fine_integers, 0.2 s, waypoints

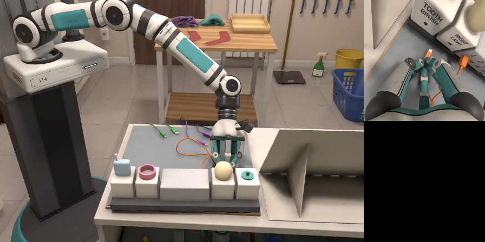R 778 229 880, 45 -45 -77, -84 -51 -19, 3, tips 0 -8 147, 10 -2 148, 4 7 147, -8 10 145, -11 -3 145. Base. Camera 1299 -414 1560, -64 56 -53, 67 75 0
77792,22925,88023,23990,-14611,9899,268,0,-770,14696,981,-232,14848,364,704,14735,-752,985,14477,-1097,-296,14526,0,0,0

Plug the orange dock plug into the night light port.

77806,22850,88009,23796,-14829,9836,0,0,68,14255,-470,164,13998,-282,-343,13990,-300,438,14127,-353,-110,14078,3,-2,-4
